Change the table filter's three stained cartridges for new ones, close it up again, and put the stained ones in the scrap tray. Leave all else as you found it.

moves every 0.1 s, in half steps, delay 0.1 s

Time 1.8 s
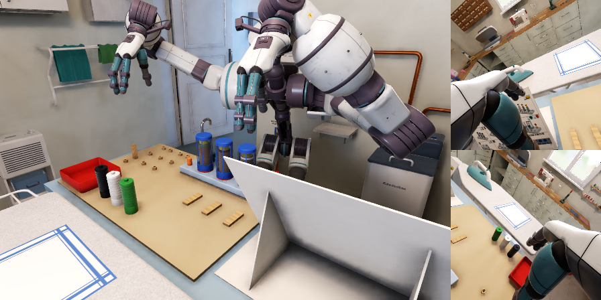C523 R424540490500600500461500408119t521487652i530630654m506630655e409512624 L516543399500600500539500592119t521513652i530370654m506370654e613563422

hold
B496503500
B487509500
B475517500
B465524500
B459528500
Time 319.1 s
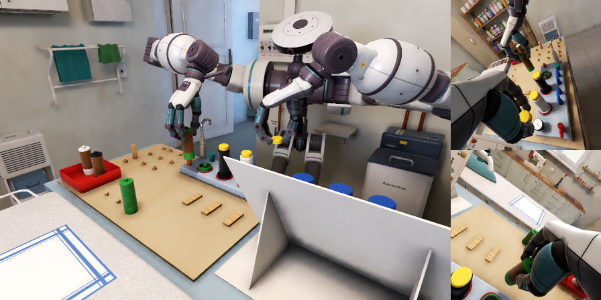C523 R468574460500600501439501421028t522532653i530580654m506582655e426520582 L536569433500600501598500481023t521463653i530420654m505419654e666549444

R421488493e488522523
R416490497e490520528
R418492500500502500500e493518527
R420492503e492516525
R421490501499502502500e493514523
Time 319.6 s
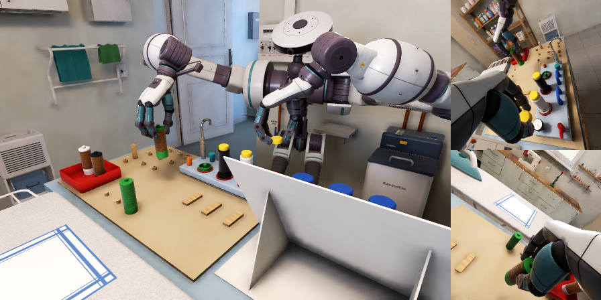C523 R446571458501600501438501422028t522532653i530580654m506582655e423525588 L536569433500600501598500481023t521463653i530420654m505419654e666549444

R420490503
R418492504
R416488504
R417494502499502502500
R420494499
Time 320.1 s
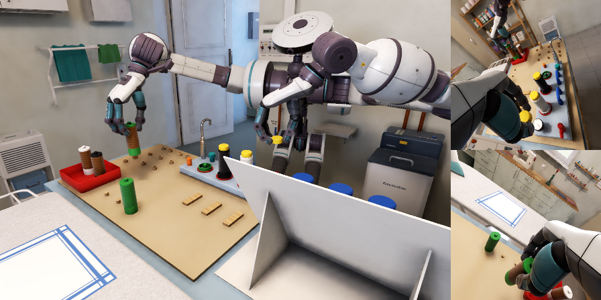C523 R424568459500600501437501422028t522532653i530580654m506582655e422528593 L536569433500600501598500481023t521463653i530420654m505419654e666549444

R421492501500502500500e497512503
R422492504
R429494509
R439494511
R441494516
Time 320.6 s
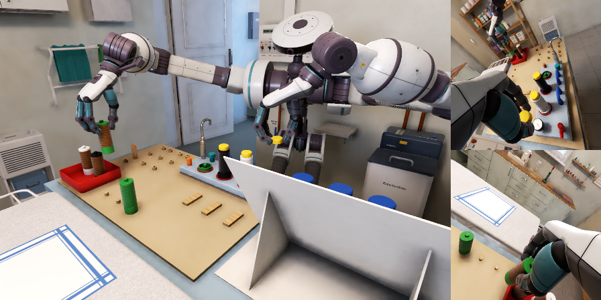C523 R402567460501600501436501423028t522532653i530580654m506582655e421530594 L536569433500600501598500481023t521463653i530420654m505419654e666549444

R440494518
R438496519499502502500
R438500519
R441502521e496514509
R448502519
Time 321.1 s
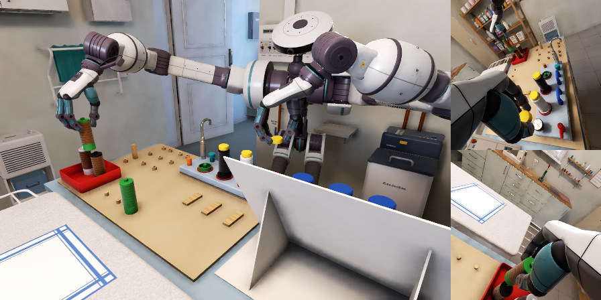C523 R385566465500600500436500423028t522532653i530580654m506582655e421531597 L536569433500600501598500481023t521463653i530420654m505419654e666549444

R461506516
R475510509
R488516503
R493520501
R497520501
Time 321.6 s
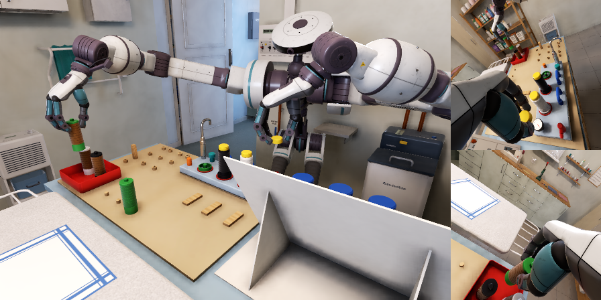C523 R376568468500600500436500423028t522532653i530580654m506582655e420534598 L536569433500600501598500481023t521463653i530420654m505419654e666549444

R500514500
R500506500
hold
R500500500
hold
hold
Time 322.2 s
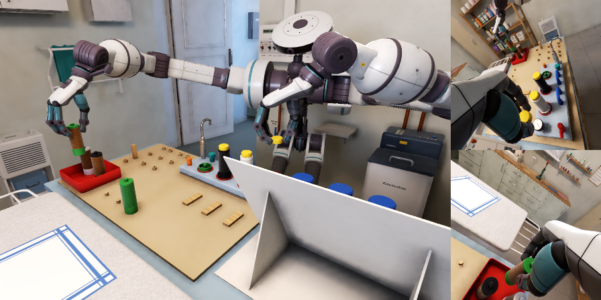C523 R376572468500600500436500423028t522532653i530580654m506582655e420535599 L536569433500600501598500481023t521463653i530420654m505419654e666549444

R500504500
R501508498
R501518498
R502526501
R502536501
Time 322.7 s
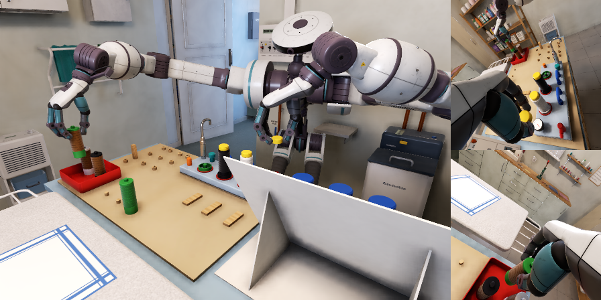C523 R376575468500600500436500423028t522532653i530580654m506582655e420535599 L536569433500600501598500481023t521463653i530420654m505419654e666549444

R500540500
R498546499
R498548499
R498546499e496524505
R499544502e496522505
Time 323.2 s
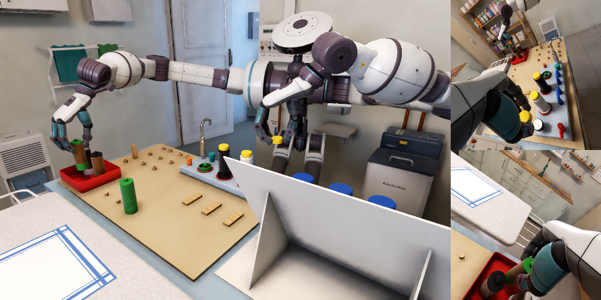C523 R376586468500600501436500423028t522532653i530580654m506582655e419538600 L536569433500600501598500481023t521463653i530420654m505419654e666549444

R499542502
R502534501
R502526501
R500518500498500499500
R500516500t500523493m501488495
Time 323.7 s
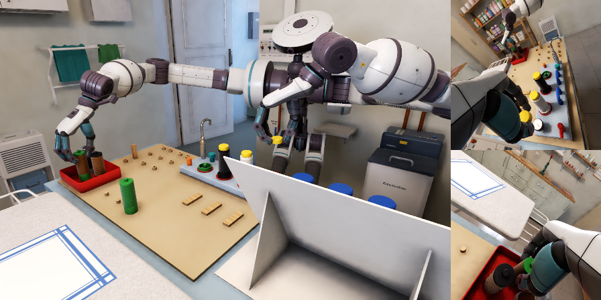C523 R376596468500600500436500423028t522532653i530580654m506582655e418542601 L536569433500600501598500481023t521463653i530420654m505419654e666549444

R500514500
R500514500
R499516502
hold
hold
R497510503
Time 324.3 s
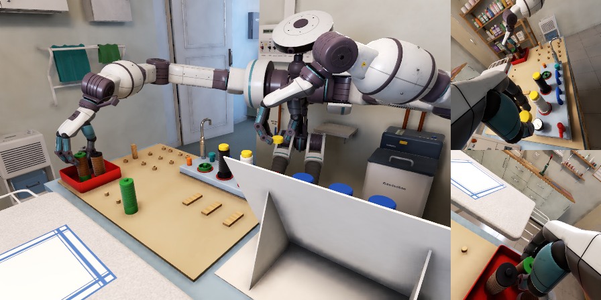C523 R376597468500600499436499423028t522532653i530580654m506582654e418543601 L537569433500600501598500481023t521463653i530420654m505419654e667549444

R497508501t500518496i499491497m500491497
R497508501t500506499i500497499m500497499
Rt500499500i500501500m500501500
hold
Ri500501500m500501500
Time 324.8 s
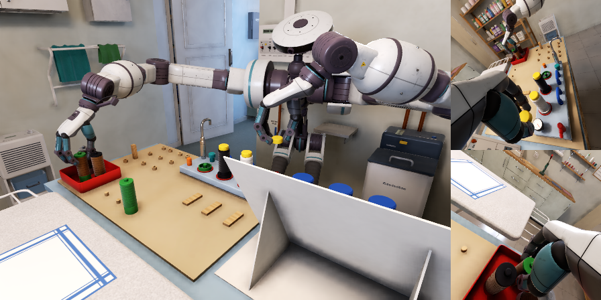C523 R376597468500600500436500423030t522531653i531581654m506583654e418542601 L537569433500600501598500481023t521463653i530420654m505419654e666549444

Rt500499500i500501500
R500500500t500498500i500503500m500503500
Rt500493500i500509500m500508500
Rt500490500i500511500m500511500
Rt500493500i499508500m500508500
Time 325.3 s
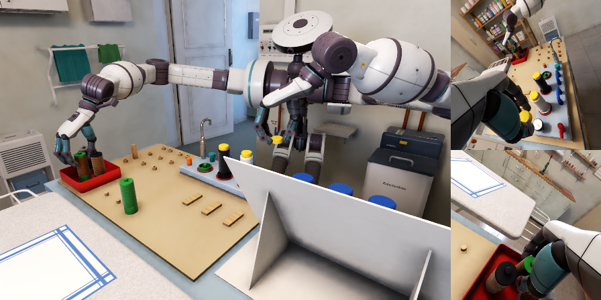C523 R376598468500600500436500423038t522528653i531586654m506587654e418543601 L536569433500600501598500481023t521463653i530420654m505419654e666549444

Rt500498500m500503500
hold
hold
R500494500
R500486500
R500474500i500501500
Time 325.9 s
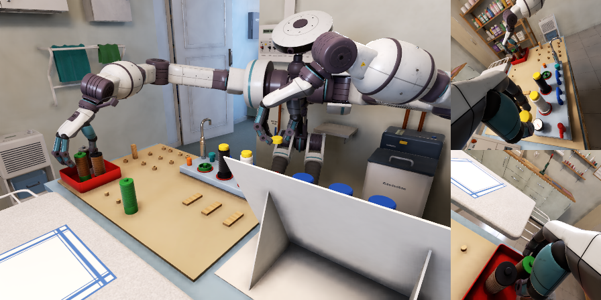C523 R376598468500600500436500423052t522522653i530593654m506594654e418543601 L536569433500600501598500481023t521463653i530420654m505419654e666549444

R500464500
R503460499
R503460499
R501460498
R500462500
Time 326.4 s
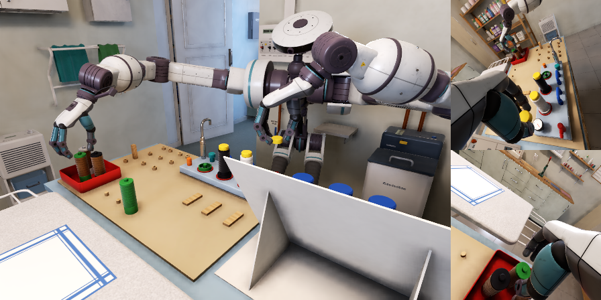C523 R376588468500600499436500423052t522522653i530594654m506594654e419540601 L536569433500600501598500481023t521463653i530420654m505419654e666549444

R506466496
R515474489
R527484477
R539492464502498501500e504492471
R549498456e504492465
